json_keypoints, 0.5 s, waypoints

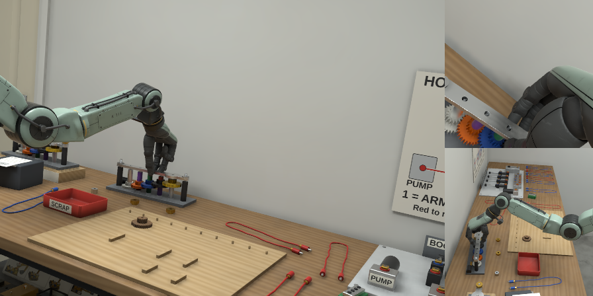R 842 -101 90, 0 1 -100, 99 12 0, 18, tips 19 37 148, 30 74 150, 9 75 150, -13 52 68. Base. Camera -389 -1023 439, 86 48 -17, 50 -86 12
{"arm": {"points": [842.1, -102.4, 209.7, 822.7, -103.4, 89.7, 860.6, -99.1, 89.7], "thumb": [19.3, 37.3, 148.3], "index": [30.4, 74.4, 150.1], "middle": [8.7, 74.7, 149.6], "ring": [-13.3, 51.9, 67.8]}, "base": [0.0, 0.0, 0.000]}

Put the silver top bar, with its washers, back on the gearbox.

{"arm": {"points": [842.7, -102.3, 206.4, 830.5, -102.5, 86.4, 853.9, -99.8, 86.3], "thumb": [22.2, 60.6, 140.4], "index": [28.5, 62.5, 145.4], "middle": [7.5, 63.2, 144.6], "ring": [-13.3, 51.3, 68.0]}}
